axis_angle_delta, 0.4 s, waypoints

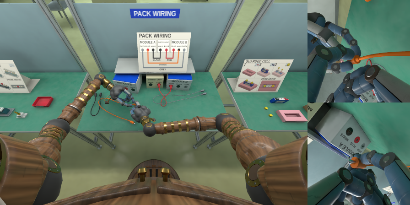R 586 135 126, 84 39 -37, -41 91 5, 0, tips 0 34 115, 18 0 181, 0 -8 140, -16 0 180. L 606 176 126, -38 -76 -53, -13 61 -78, 0, tips 0 -35 115, 25 0 179, 0 8 140, -25 0 179. Base. Head 0 56. Camera 108 2 878, 55 0 -83, 0 -100 0

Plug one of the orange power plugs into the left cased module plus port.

right position: 0.0 0.0 0.0; thumb: 0.0 0.0 0.7; index: -1.2 0.0 -0.6; middle: 0.0 -0.8 -1.3; ring: 1.1 0.0 -0.6
left position: -0.4 -0.9 -0.7; rotation: -0.74 -0.01 -0.67 0.4; thumb: 0.0 0.0 0.7; index: 0.1 0.1 -0.1; middle: 0.0 0.8 -1.2; ring: 0.0 0.0 0.0
base: 0.0 0.0 0.0
